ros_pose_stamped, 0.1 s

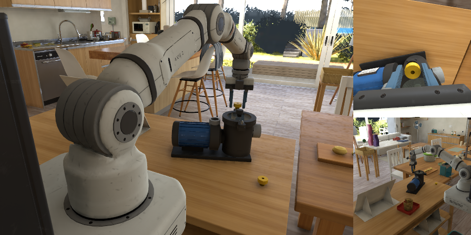R 791 -52 189, 0 0 -100, 25 -97 0, 42. Base. Camera -240 -296 528, 83 43 -36, 46 -89 1
pose: {position: {x: 0.7913, y: -0.0515, z: 0.1886}, orientation: {x: 0.992, y: 0.124, z: -0.002, w: 0.000}}
gripper: {position: 0.0416}
base: {forward: 0.0000, left: 0.0000, turn_left: 0.000}

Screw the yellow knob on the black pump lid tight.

pose: {position: {x: 0.7915, y: -0.0515, z: 0.1892}, orientation: {x: 0.931, y: 0.365, z: -0.002, w: 0.000}}
base: {forward: 0.0002, left: 0.0000, turn_left: 0.000}
